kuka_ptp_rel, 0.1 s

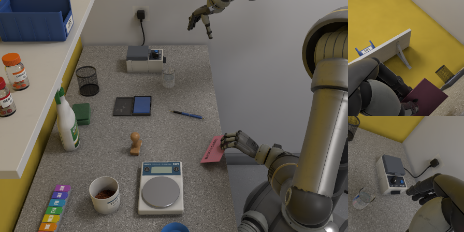R joints 94 15 -99 87 -122 73 -100, 596 44 273, 0 0 -100, 100 0 0, 81, tips 13 -10 103, 18 89 104, 3 89 105, -11 90 102, -24 88 86. L joints -26 45 -46 113 -94 -76 117, 299 239 51, 80 24 -55, -53 -13 -84, 0, tips 13 -33 104, 19 -44 106, 3 -44 104, -11 -41 102, -24 -40 92. Torso joints 395. Camera -151 940 863, 53 -54 -65, -71 -70 0

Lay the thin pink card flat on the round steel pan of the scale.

R: PTP_REL {A1 -0.09, A2 0.09, A3 -0.07, A4 0.15, A5 -0.15, A6 -0.06, A7 0.13}
L: PTP_REL {A1 -0.91, A2 2.82, A3 1.45, A4 1.67, A5 2.40, A6 -1.26, A7 -0.35}
L: GRIP(0.2)
SET_torso({t1 1.4})
